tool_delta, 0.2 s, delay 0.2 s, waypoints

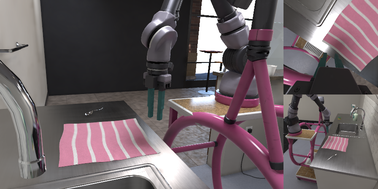R 52 244 659, 0 100 1, -78 0 63, 25. Camera 352, 1 26 97, 100 -4 0

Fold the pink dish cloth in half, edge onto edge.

R538480551500501477500
